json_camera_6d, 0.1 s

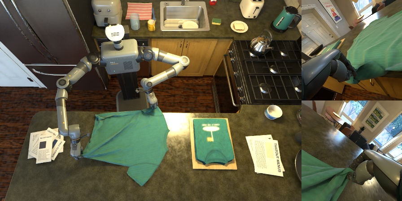R -503 401 1319, 0 61 79, -6 79 -61, 0, tips 16 34 124, 24 51 125, 6 49 125, -14 43 57. L 8 52 1549, 4 60 80, -54 -66 52, 0, tips 11 -48 120, 22 -35 118, 6 -63 126, -13 -48 119. Base. Camera 1459, -1 -46 -89
{"right": {"position": [-0.503, 0.401, 1.319], "rotation": [0.998, 0.046, -0.040, -0.061, 0.793, -0.606], "gripper": 0.000, "thumb": [0.016, 0.034, 0.124], "index": [0.024, 0.051, 0.125], "middle": [0.006, 0.049, 0.125], "ring": [-0.014, 0.043, 0.057]}, "left": {"position": [0.008, 0.052, 1.549], "rotation": [-0.843, 0.447, -0.299, -0.537, -0.663, 0.522], "gripper": 0.000, "thumb": [0.011, -0.048, 0.120], "index": [0.022, -0.035, 0.118], "middle": [0.006, -0.063, 0.126], "ring": [-0.013, -0.048, 0.119]}, "base": [0.000, 0.000, 0.000]}

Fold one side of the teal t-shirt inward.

{"right": {"position": [-0.510, 0.416, 1.301], "rotation": [0.996, 0.072, -0.055, -0.091, 0.752, -0.653], "gripper": 0.000, "thumb": [0.023, 0.076, 0.101], "index": [0.022, 0.030, 0.114], "middle": [0.006, 0.028, 0.111], "ring": [-0.013, 0.042, 0.057]}, "left": {"position": [0.009, 0.052, 1.549], "rotation": [-0.843, 0.447, -0.299, -0.537, -0.663, 0.522], "gripper": 0.000, "thumb": [0.021, -0.077, 0.102], "index": [0.022, -0.025, 0.112], "middle": [0.006, -0.046, 0.119], "ring": [-0.013, -0.048, 0.118]}, "base": [0.000, 0.000, 0.000]}
